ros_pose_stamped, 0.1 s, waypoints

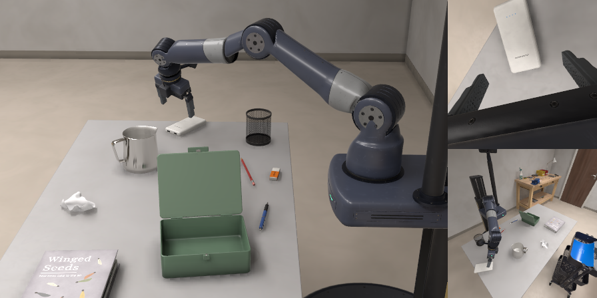R 635 -380 100, -8 -36 -93, -81 56 -15, 110. Camera 368 1576 887, 5 -90 -43, -100 -6 -1
pose: {position: {x: 0.6345, y: -0.3800, z: 0.1002}, orientation: {x: 0.443, y: -0.877, z: 0.146, w: 0.117}}
gripper: {position: 0.1100}

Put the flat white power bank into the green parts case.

pose: {position: {x: 0.6337, y: -0.3815, z: 0.0993}, orientation: {x: 0.443, y: -0.878, z: 0.144, w: 0.114}}
